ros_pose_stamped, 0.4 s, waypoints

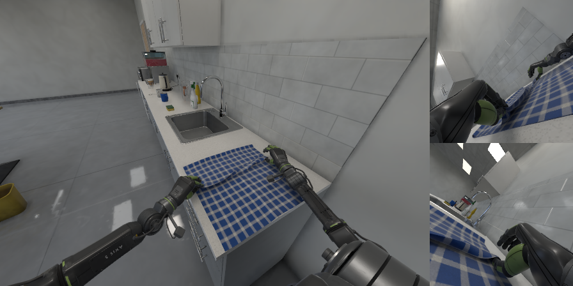R 523 -593 31, 78 -23 -58, 56 -18 81, 28, tips 15 25 125, 21 68 126, 4 69 125, -12 68 121, -27 71 109. L 498 -183 34, 35 -74 -58, -25 52 -82, 0, tips 11 -45 123, 22 -50 126, 4 -51 128, -12 -47 122, -28 -49 110. Head -28 33. Camera 101 -45 525, 74 -39 -55, -47 -88 0
right_pose: {position: {x: 0.5230, y: -0.5928, z: 0.0310}, orientation: {x: 0.716, y: 0.527, z: 0.274, w: 0.365}}
right_gripper: {position: 0.0281}
right_thumb: {thumb_x: 0.0149, thumb_y: 0.0253, thumb_z: 0.1245}
right_index: {index_x: 0.0211, index_y: 0.0681, index_z: 0.1255}
right_middle: {middle_x: 0.0041, middle_y: 0.0687, middle_z: 0.1253}
right_ring: {ring_x: -0.0122, ring_y: 0.0684, ring_z: 0.1212}
right_little: {little_x: -0.0273, little_y: 0.0706, little_z: 0.1093}
left_pose: {position: {x: 0.4976, y: -0.1828, z: 0.0341}, orientation: {x: -0.194, y: 0.867, z: -0.448, w: 0.101}}
left_gripper: {position: 0.0000}
left_thumb: {thumb_x: 0.0115, thumb_y: -0.0447, thumb_z: 0.1228}
left_index: {index_x: 0.0217, index_y: -0.0498, index_z: 0.1255}
left_middle: {middle_x: 0.0043, middle_y: -0.0513, middle_z: 0.1276}
left_ring: {ring_x: -0.0124, ring_y: -0.0467, ring_z: 0.1219}
left_little: {little_x: -0.0275, little_y: -0.0486, little_z: 0.1097}
head: {pan: -0.488, tilt: 0.577}

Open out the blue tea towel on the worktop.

right_pose: {position: {x: 0.4765, y: -0.5911, z: 0.0476}, orientation: {x: 0.741, y: 0.540, z: 0.239, w: 0.321}}
right_gripper: {position: 0.0284}
right_thumb: {thumb_x: 0.0150, thumb_y: 0.0246, thumb_z: 0.1245}
right_index: {index_x: 0.0211, index_y: 0.0680, index_z: 0.1256}
right_middle: {middle_x: 0.0041, middle_y: 0.0690, middle_z: 0.1253}
right_ring: {ring_x: -0.0122, ring_y: 0.0685, ring_z: 0.1212}
right_little: {little_x: -0.0278, little_y: 0.0703, little_z: 0.1091}
left_pose: {position: {x: 0.4970, y: -0.1830, z: 0.0343}, orientation: {x: -0.194, y: 0.867, z: -0.448, w: 0.101}}
left_thumb: {thumb_x: 0.0204, thumb_y: -0.0778, thumb_z: 0.1032}
left_index: {index_x: 0.0181, index_y: -0.0277, index_z: 0.1138}
left_middle: {middle_x: 0.0050, middle_y: -0.0367, middle_z: 0.1196}
left_ring: {ring_x: -0.0124, ring_y: -0.0474, ring_z: 0.1219}
head: {pan: -0.488, tilt: 0.579}
